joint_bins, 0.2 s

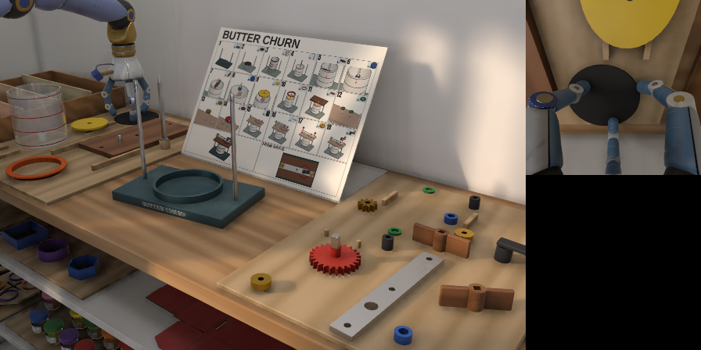R joints -2 72 17 40 -17 70 -47, 699 81 26, 0 0 -100, 50 87 0, 75, tips 0 -46 147, 40 23 147, -38 22 146. Torso joints 584. Base. Camera -223 -1147 475, 71 59 -39, 64 -77 -1

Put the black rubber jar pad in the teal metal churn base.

128 128 128 128 128 128 128 140 128 129 128 128 128 128 127 129 128 128 128 128 128
